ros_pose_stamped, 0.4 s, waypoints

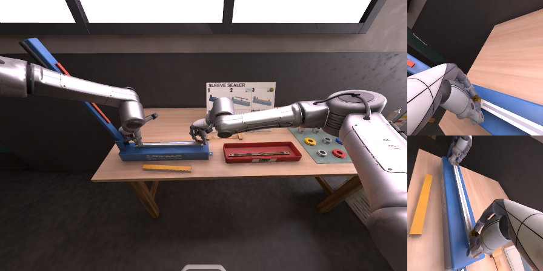R 635 22 91, -1 -1 -100, 60 80 -2, 4, tips 18 37 122, 18 66 123, 7 48 68, -11 46 60. L 625 325 90, -1 0 -100, -60 -80 0, 4, tips 17 -36 122, 18 -65 124, 7 -49 68, -11 -46 60. Base. Head 0 40. Camera 143 1 550, 76 0 -65, 0 -100 0
right_pose: {position: {x: 0.6350, y: 0.0220, z: 0.0905}, orientation: {x: -0.315, y: -0.949, z: 0.007, w: 0.004}}
right_gripper: {position: 0.0036}
right_thumb: {thumb_x: 0.0175, thumb_y: 0.0372, thumb_z: 0.1216}
right_index: {index_x: 0.0185, index_y: 0.0658, index_z: 0.1226}
right_middle: {middle_x: 0.0071, middle_y: 0.0483, middle_z: 0.0678}
right_ring: {ring_x: -0.0108, ring_y: 0.0462, ring_z: 0.0598}
left_pose: {position: {x: 0.6248, y: 0.3251, z: 0.0902}, orientation: {x: -0.948, y: 0.318, z: 0.005, w: 0.000}}
left_gripper: {position: 0.0043}
left_thumb: {thumb_x: 0.0173, thumb_y: -0.0361, thumb_z: 0.1219}
left_index: {index_x: 0.0184, index_y: -0.0648, index_z: 0.1236}
left_middle: {middle_x: 0.0071, middle_y: -0.0485, middle_z: 0.0676}
left_ring: {ring_x: -0.0108, ring_y: -0.0462, ring_z: 0.0601}
base: {forward: 0.0000, left: 0.0000, turn_left: 0.000}
head: {pan: -0.001, tilt: 0.698}

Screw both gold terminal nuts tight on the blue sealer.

right_pose: {position: {x: 0.6338, y: 0.0229, z: 0.0910}, orientation: {x: -0.657, y: -0.754, z: 0.001, w: 0.000}}
right_gripper: {position: 0.0000}
right_thumb: {thumb_x: 0.0185, thumb_y: 0.0506, thumb_z: 0.1163}
right_index: {index_x: 0.0212, index_y: 0.0526, index_z: 0.1161}
right_ring: {ring_x: -0.0108, ring_y: 0.0460, ring_z: 0.0602}
left_pose: {position: {x: 0.6244, y: 0.3265, z: 0.0902}, orientation: {x: -0.755, y: 0.655, z: 0.001, w: -0.003}}
left_gripper: {position: 0.0000}
left_thumb: {thumb_x: 0.0189, thumb_y: -0.0513, thumb_z: 0.1164}
left_index: {index_x: 0.0210, index_y: -0.0497, index_z: 0.1164}
left_middle: {middle_x: 0.0071, middle_y: -0.0485, middle_z: 0.0679}
left_ring: {ring_x: -0.0107, ring_y: -0.0457, ring_z: 0.0604}
base: {forward: -0.0001, left: -0.0001, turn_left: 0.000}
head: {pan: -0.002, tilt: 0.698}
